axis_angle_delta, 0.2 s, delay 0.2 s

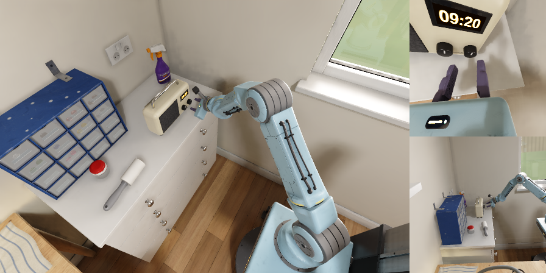R 693 -329 898, 87 -23 -44, 2 -87 50, 38. Base. Camera 265 270 1607, 32 -50 -81, -85 -52 -2

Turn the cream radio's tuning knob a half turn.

position: 1.0 -0.3 -0.5
base: 0.0 0.0 0.0
